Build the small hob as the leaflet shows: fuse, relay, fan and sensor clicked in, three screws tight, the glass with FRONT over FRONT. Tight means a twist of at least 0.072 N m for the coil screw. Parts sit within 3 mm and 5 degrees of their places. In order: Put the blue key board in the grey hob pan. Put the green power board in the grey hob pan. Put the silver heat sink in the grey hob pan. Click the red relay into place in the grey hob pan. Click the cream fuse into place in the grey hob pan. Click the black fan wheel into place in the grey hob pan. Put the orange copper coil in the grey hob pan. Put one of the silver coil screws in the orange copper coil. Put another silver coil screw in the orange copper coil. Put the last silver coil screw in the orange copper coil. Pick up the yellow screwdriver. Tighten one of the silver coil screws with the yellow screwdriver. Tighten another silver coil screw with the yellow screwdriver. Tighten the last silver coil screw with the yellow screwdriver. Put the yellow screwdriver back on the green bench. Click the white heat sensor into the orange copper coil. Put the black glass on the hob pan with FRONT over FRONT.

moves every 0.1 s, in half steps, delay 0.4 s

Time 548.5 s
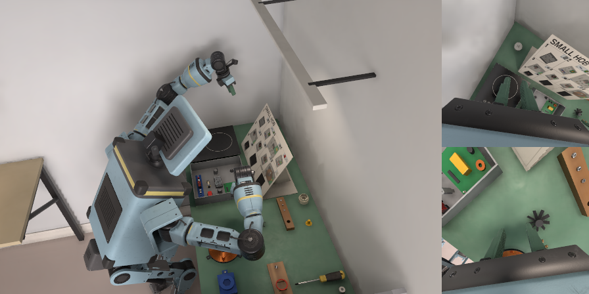C543 R505845508500600501595500470042e503805431 L493780648526596513546500411022e414767632

R503530499
R500516500500502500500
R499506502
hold
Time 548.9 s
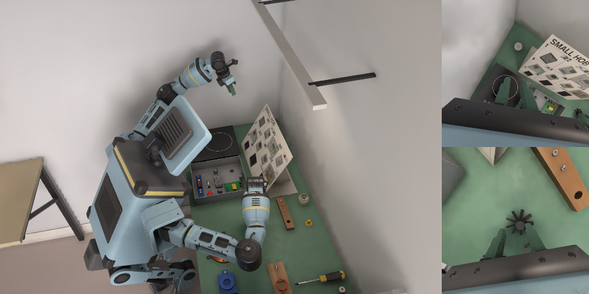C543 R514854503500600500593501463042e501809428 L494780648526596513546500411022e414767632

hold
hold
hold
R504510491500500500494
